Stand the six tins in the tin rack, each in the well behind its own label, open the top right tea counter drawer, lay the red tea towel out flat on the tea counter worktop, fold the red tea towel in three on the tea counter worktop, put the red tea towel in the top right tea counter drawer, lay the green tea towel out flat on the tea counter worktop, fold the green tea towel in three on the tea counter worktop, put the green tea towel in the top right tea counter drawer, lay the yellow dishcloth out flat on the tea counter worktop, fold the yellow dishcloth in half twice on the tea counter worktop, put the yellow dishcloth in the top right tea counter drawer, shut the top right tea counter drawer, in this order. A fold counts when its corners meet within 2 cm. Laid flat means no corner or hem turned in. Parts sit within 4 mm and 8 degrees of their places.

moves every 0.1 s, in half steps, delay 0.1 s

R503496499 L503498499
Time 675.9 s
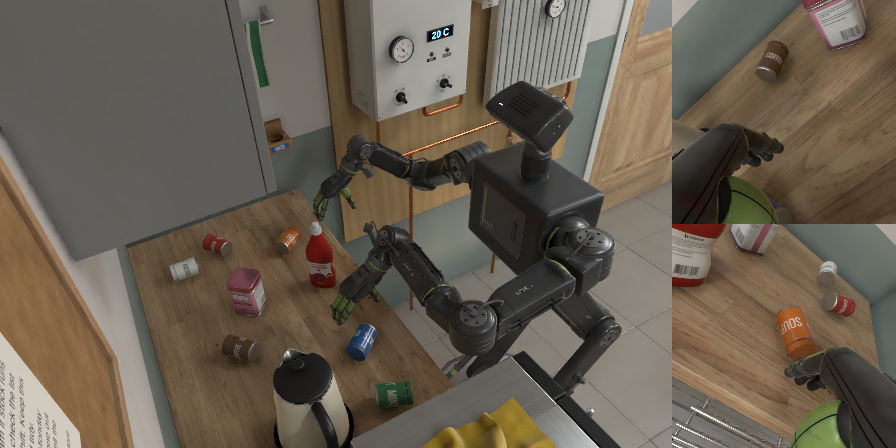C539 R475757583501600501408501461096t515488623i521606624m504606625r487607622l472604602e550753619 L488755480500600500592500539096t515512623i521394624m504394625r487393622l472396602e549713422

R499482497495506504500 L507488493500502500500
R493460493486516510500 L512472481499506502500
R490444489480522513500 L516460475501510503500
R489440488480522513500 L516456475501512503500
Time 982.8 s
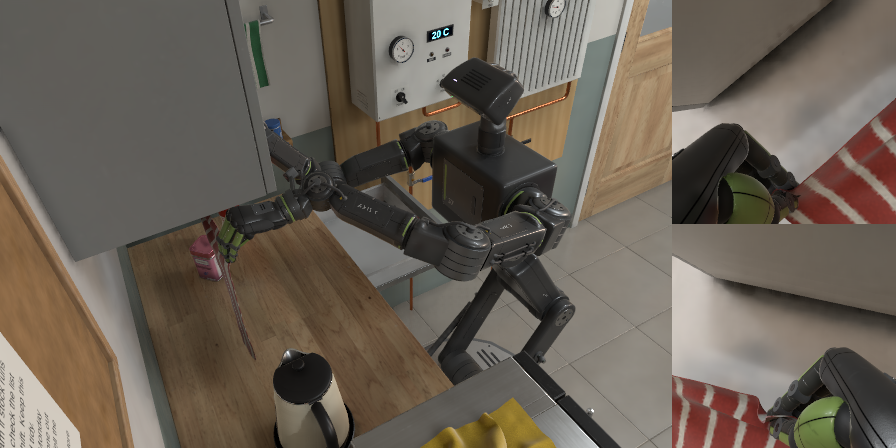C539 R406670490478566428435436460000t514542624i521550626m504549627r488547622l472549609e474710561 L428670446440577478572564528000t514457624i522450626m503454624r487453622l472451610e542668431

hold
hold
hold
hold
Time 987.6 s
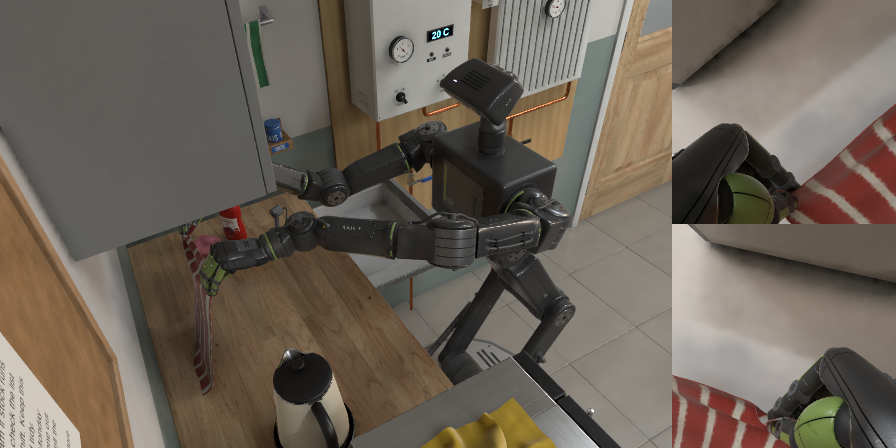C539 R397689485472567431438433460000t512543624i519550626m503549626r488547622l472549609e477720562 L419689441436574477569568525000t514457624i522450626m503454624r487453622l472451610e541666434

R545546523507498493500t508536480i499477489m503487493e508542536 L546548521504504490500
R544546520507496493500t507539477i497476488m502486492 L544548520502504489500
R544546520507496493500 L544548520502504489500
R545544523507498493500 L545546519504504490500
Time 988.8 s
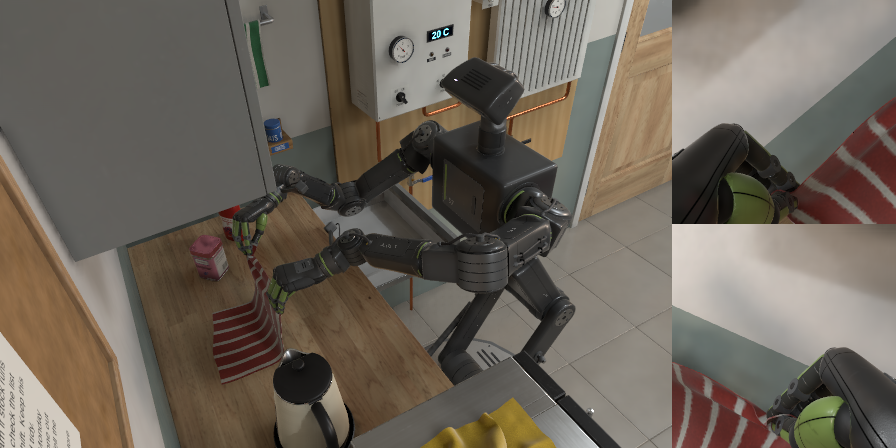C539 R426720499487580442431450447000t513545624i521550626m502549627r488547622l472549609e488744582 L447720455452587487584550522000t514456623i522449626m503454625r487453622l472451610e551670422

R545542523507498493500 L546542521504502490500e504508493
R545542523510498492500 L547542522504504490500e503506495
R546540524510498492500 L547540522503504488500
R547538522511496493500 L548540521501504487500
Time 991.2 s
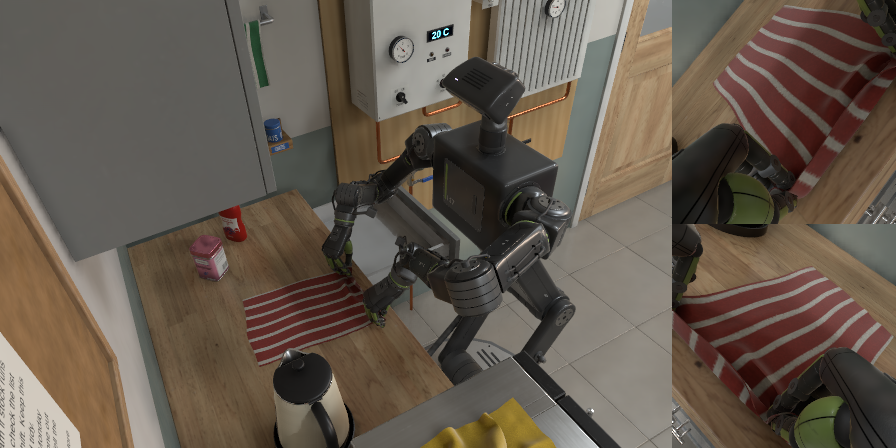C539 R482769527522597488431507428000t513546623i522551626m502550627r488547622l472549609e513757612 L504769483506600501599494511000t514455623i523449626m502453625r487453622l472451610e547683421

hold
hold
hold
hold
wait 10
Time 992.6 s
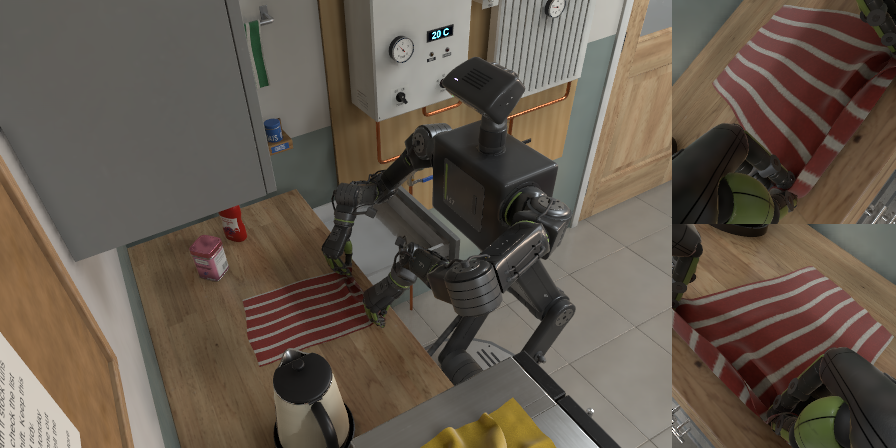C539 R482769527522597488431507428000t513546623i522551626m502550627r488547622l472549609e513757612 L504769483507600501599493511000t514455623i523449626m502453625r487453622l472451610e547683421

R503498499
hold
hold
hold
hold
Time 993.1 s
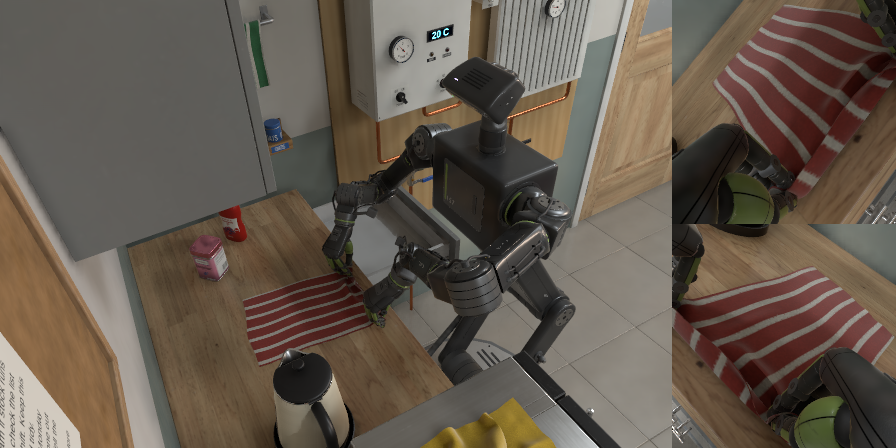C539 R483769526522597488431507428000t513546623i522551626m502550627r488547622l472549609e513757612 L504769483507600501599493511000t514455623i523448626m502453625r487453622l472451610e547683421

R499498502500500500500t507534480i497477489m503488493r500501500l500501500 Lt505472485i496521490m503508495r500499500l500499500
Rt505517491i498490495m502497496r499508500l499506501 Lt503487493i498508496m501500498r500492501l498493501
Rt502494499i499507499m500511499r500512501l499513501 Lt501507500i499494499m500487501r499483502l499486500
Rt501483501i500512500m499513500r500513500l500516500 Lt500516501i499489499m499485500r500488500l501485500
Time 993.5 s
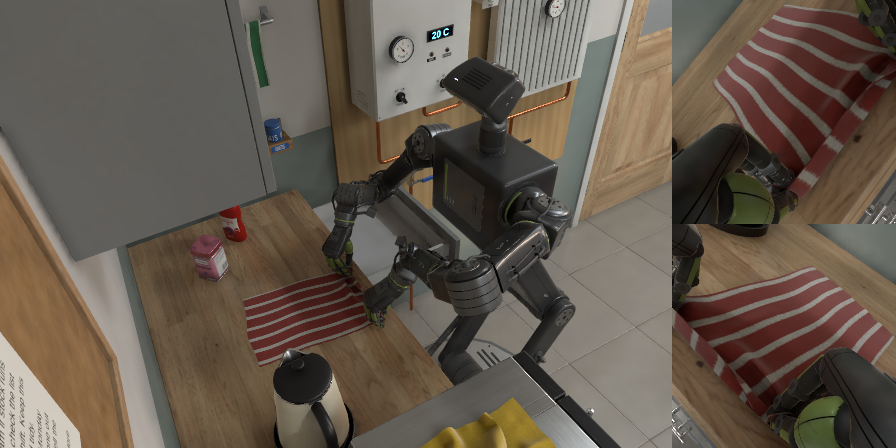C539 R483769527523597488431507428000t514546622i521553625m504554626r487554622l471556610e513757612 L504769483507600501599493511000t515455622i523445626m504449625r487445623l471444610e547683421

Rt502480502i500517501m500513499r501508499 Lt500519502i498488499m500484500r501492499l501489499
Rt501485502i500511500r500507499l501506499 Lt500513502m500491500r501495499l501494499
Rt500496500i500503499m500502499 Lt500504500i499497500m500497500
Rt500501500i500498499 Lt500499500i500501500m500501500
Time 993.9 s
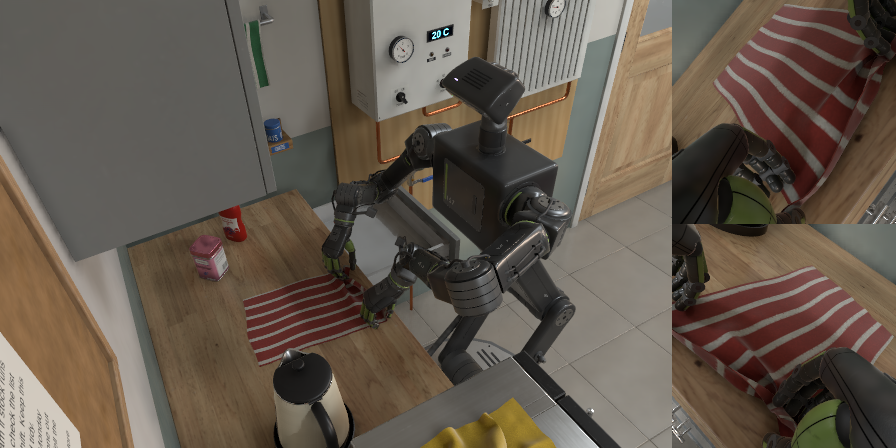C539 R482769527522597488431507428025t515527624i521567625m504566625r488564621l472567609e513757612 L504769483507600501599493511024t515473624i521434625m504434625r488435622l472433609e547683421

R503498499t500493500i500507500m500508500r500510500l500509500 L503498502t500508500i500492500m500492500r500490500l500490500
R503498502r500510500l500509500 L506498501
R507498504 L510498504
R511496505 L511496505
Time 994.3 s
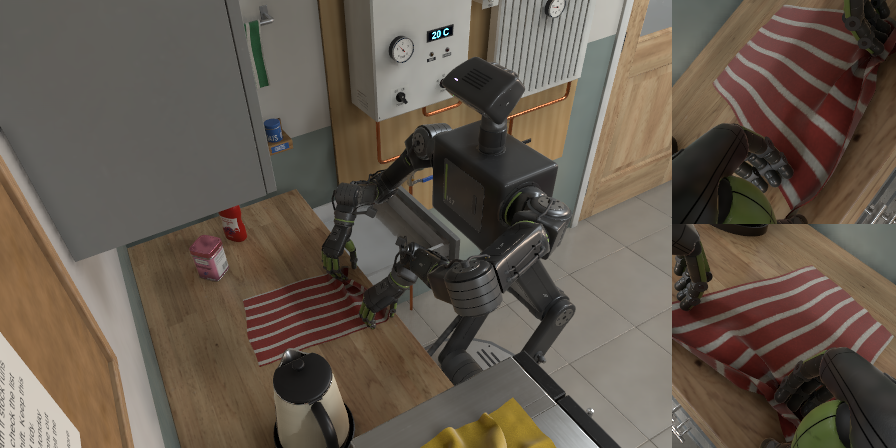C539 R483769527522597488431507428038t515521624i521573625m504573625r487574621l473576609e513757613 L504769483506600501599494511038t515480624i521426625m504426625r488426622l472424609e547683421

R515492507 L513490506
R515486507502500501500 L515484507
R513476506t500498500i500501500m500501500r500501500l500501500 L513476506t500501500i500499500m500499500r500499500l500499500
R508462503 L508464503
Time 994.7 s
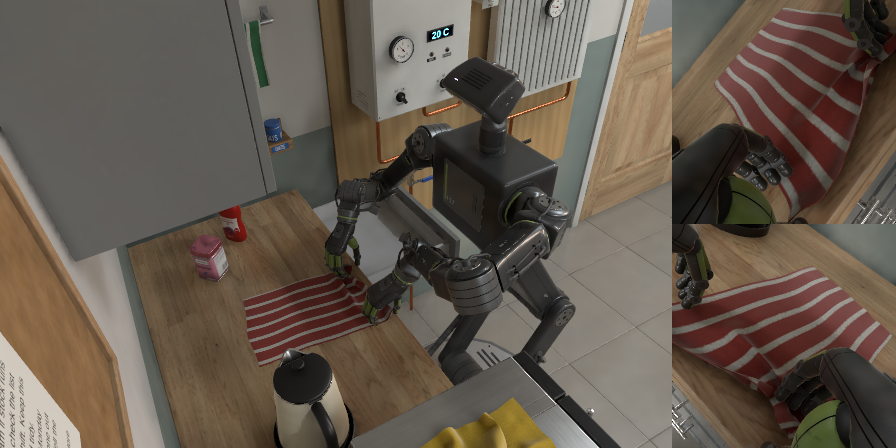C539 R485766528522597489431507428040t515520624i521574625m504574625r487575621l473576609e513756613 L507766485506600501599494511040t515481624i521426625m504426625r488425622l472423609e547681421

R501452498t500499500i500501500l500501500 L501454498
R494444494 L492446495e517454499
R488446493 L488446493
R486454492 L486452492
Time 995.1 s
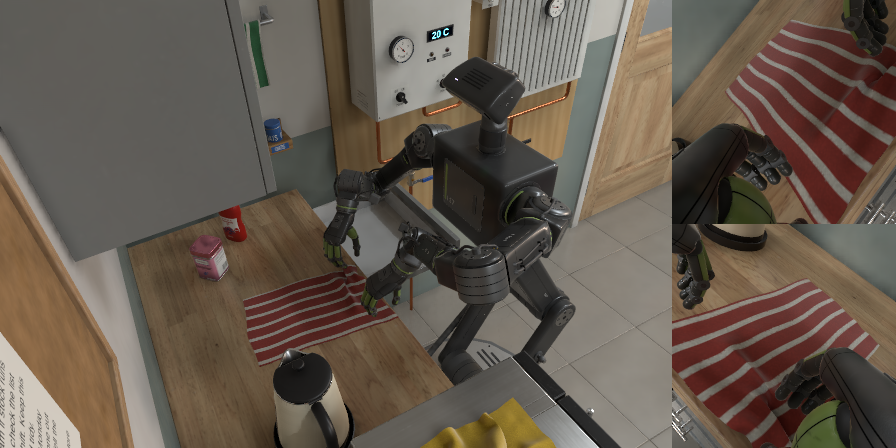C539 R484755528522597489431507428041t515519624i521575625m504575625r487576621l473577609e505753609 L505755484506600500599494511041t515481624i521425625m504425625r488424622l472422609e551673421

R490468494 L490468494
R496482495 L495484497
hold
hold
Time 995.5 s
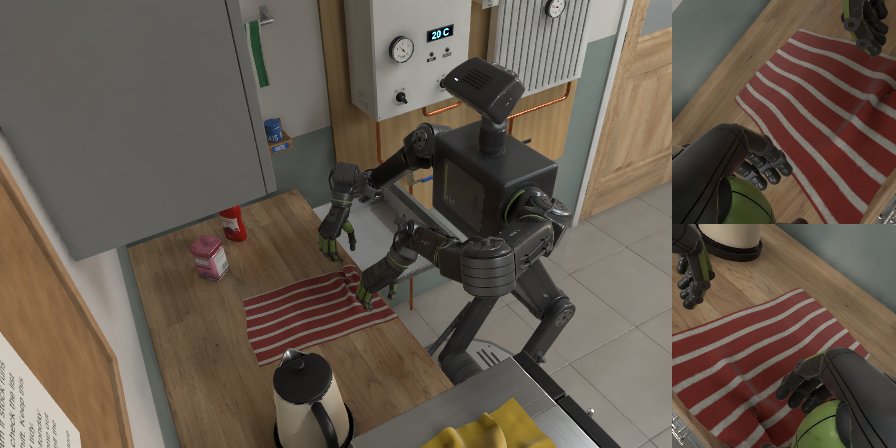C539 R482751527522597489431507428042t515519624i521575625m504575625r487576621l473577609e501751606 L503751483506600500599494511041t515481624i521425625m504425625r488424622l472422609e552670420

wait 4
R501500498
hold
R503498499
hold
R500498500 L498500499
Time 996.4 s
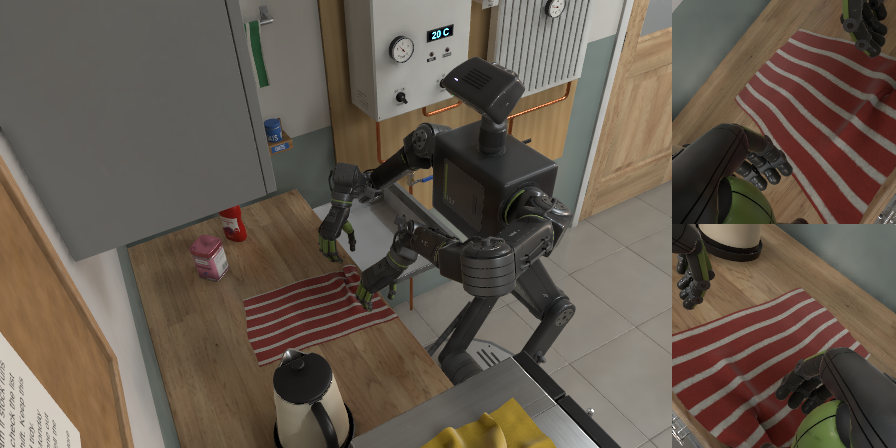C539 R482751526522597489431507428042t515519624i521575625m504575625r487576621l473577609e502751606 L503751483506600500599494511041t515481624i521425625m504425625r488424622l472422609e552670420

R478496493501502503500 L475498491
R451492488501504506500t500501500r500499500l500499500 L450494483501500503500t500499500r500501500l500501500
R440492483501504506500i500499500m500499500 L434494478i500501500m500501500e491502506
R438494482501504506500i499500500m501500500 L432494477501500503500i500499500m500501500e488498511
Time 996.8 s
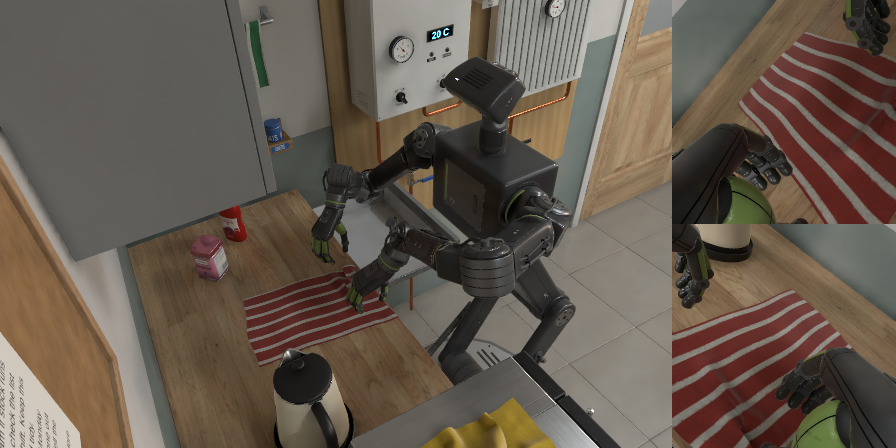C539 R473751524519598489430506429041t515519624i521575625m504575625r487575621l473577609e498749603 L494751480506600501599494511041t515481624i521425625m504425625r488425622l472423609e551671421

R440494483502504508500t500505500i500498500m500499500r500499500 L434494478500498504500t500495499i500502500m500501500
R441492485502504508500t500501500i500501500l500499500 L436494479t500499500i500500501r500501500l500501500
R441492485502506508500t500504500i500498500m500498500 L437496480500500504500t500496500i500502500m500501500
R442496483500506507500t500499500i500501500m501500500r500499500 L436496479t500501500i500501500m500501500r500501500
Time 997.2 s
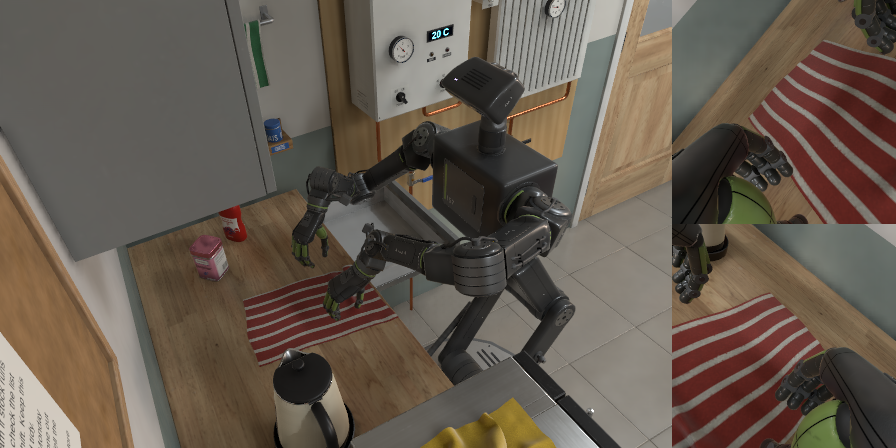C539 R459750521514598490427504432037t515522624i521574625m504573625r487574621l473576609e493746598 L479750476504600501599496511037t515478624i521426626m504426625r488426622l472424609e548672423

R443496481501504506500i500499500m500499500 L437496477500500504500m500501500e482506514
R443496481503504507500t500499500r500499500l500499500 L437496477i500501500m500501500r500501500l500501500
R445496482502504508500i500498500 L438496478500498504500
R445498482502504508500i500501500r500499500l500499500 L439498481r500501500l500501500
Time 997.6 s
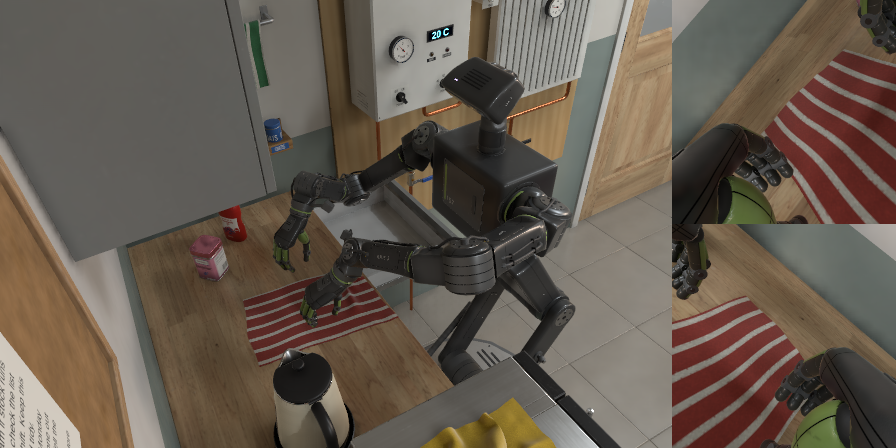C539 R446750517510599492425502434037t515521624i521573625m504573625r487573621l473575609e489743593 L464750471502600501599498512036t515479624i521427626m504427625r488427622l472425609e544674426

R444498479503506507500t500505499i500498500m500499500 L440498479t500496500i500503500m500501500
R443502478503506507500t500501500r500499500l500499500 L438500478498500503500t500499500i500501500r500501500l501501500
R442508476503506507500t500505499i500497500m500498500 L435506476498498503500t500495499i500504499m500502499e467524531
R441516477506506506500t500499500r500499500l500498500 L432514477t500501500i500501500m500499500r500501500l500502500e463532536
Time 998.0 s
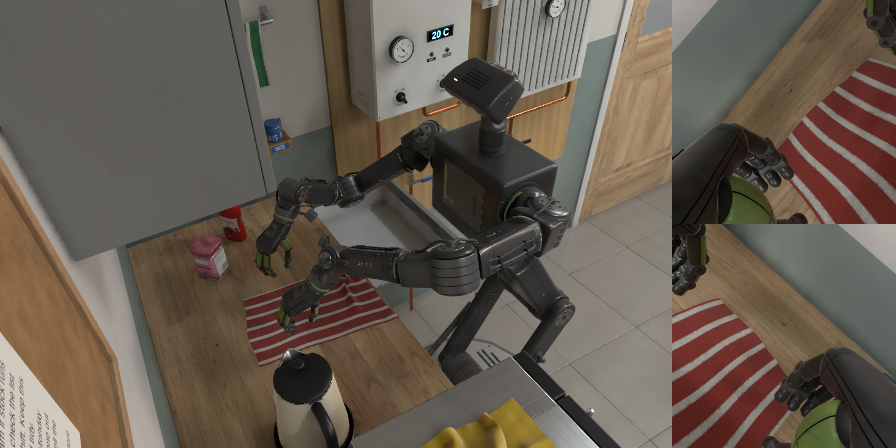C539 R433751513505600494422500437032t515524624i521571625m504571625r488572621l473574609e485740586 L450751466501600500599499513032t515476624i521430625m504429625r488428622l473426609e538679431

R442522476506504506500t500504500i500498500 L434522478t500497500i500502500m500501500e465540537
R446528478506504506500t500498501i500501500r500499500 L438528478t500501501i500499501m500501501r500501500
R455532481506506506500t500503500i500498500m500499500 L448532482501498503500t500495500i500503500m500502500
R466536486506506506500t500499500i501500500m501500500r500499500l500499500 L457538485t500501500i500499500r500501500l500501500
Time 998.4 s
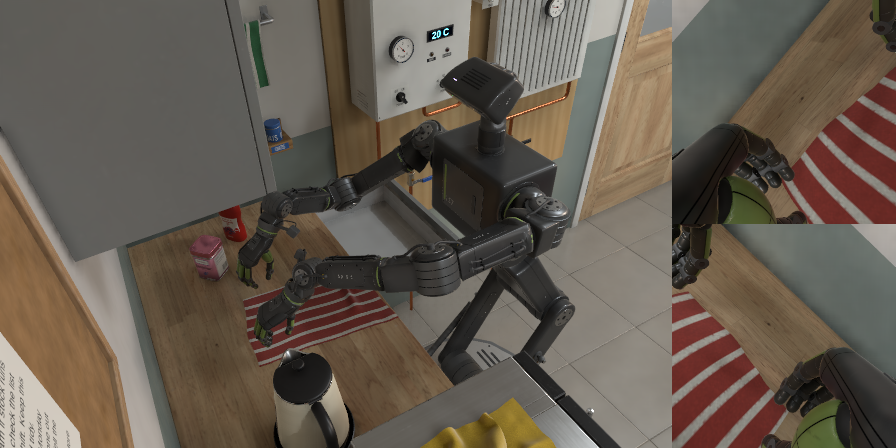C539 R420758508502600498420501440030t515525624i521570625m504570625r488571621l473573609e483737579 L436757462501600500599499513029t515475624i521431626m504430625r488429622l472427609e530688439

R476544490t500499500i500499500m500499500 L469548490i500499500m500501500
R485554493 L480556494i500499500
R494538499 L492542497
R500512500
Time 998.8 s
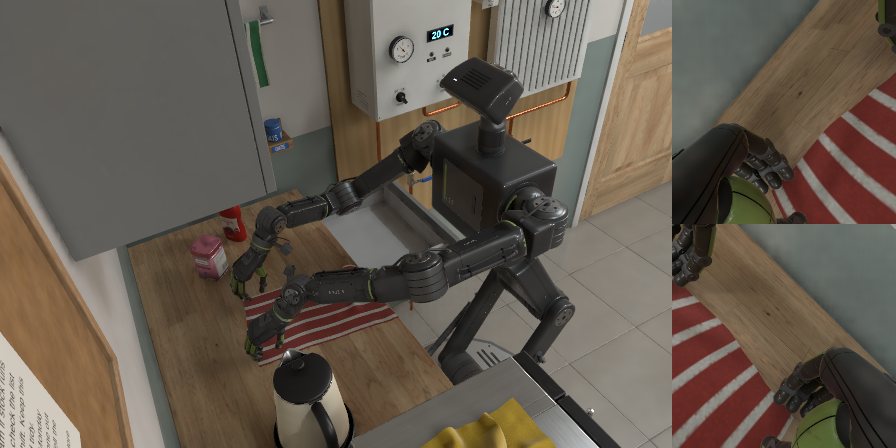C539 R416768507501600500419501441030t515525624i521569625m504569625r488570621l473572609e484739576 L430768460500600501599500514030t515476624i521431626m504430625r488430622l472428609e527699446

L504498498
hold
hold
hold
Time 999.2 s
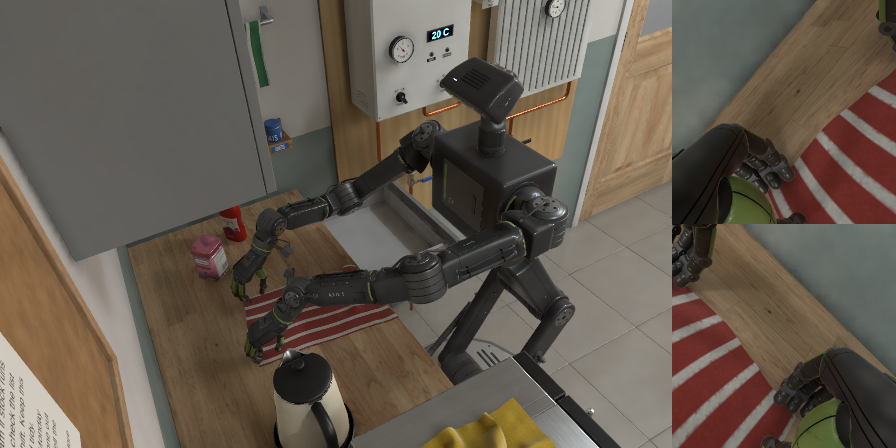C539 R416767507500600500419500441030t515525624i521569625m504569625r488570621l473572609e484739576 L430768460500600500599500514030t515476624i521431626m504430625r488430622l472428609e527699446

R502502501 L504500500
R503512499 L504508500
R503516499 L504512500
R503510499 L504508500
R503502499 L504502500
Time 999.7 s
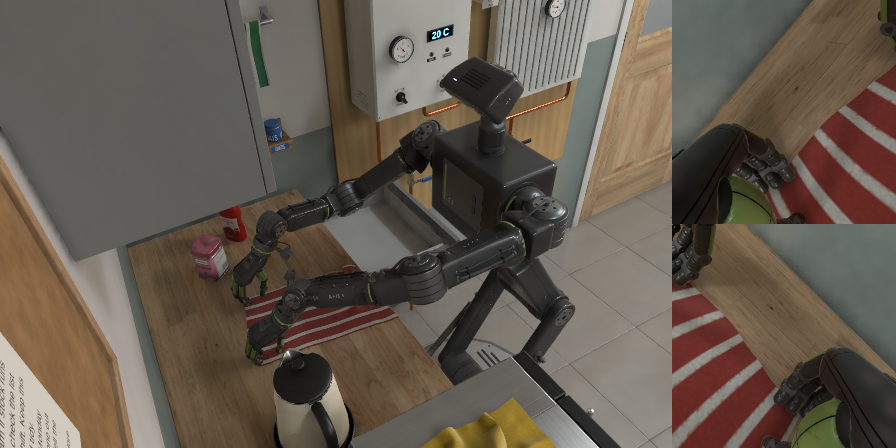C539 R416770507500600500419500441030t515525624i521569625m504569625r488570621l473572609e485740576 L430770460500600500599500514030t515476624i521431625m504431625r488430622l472428609e527700446

R503502499
R503502499 L504502500i500499500
hold
hold
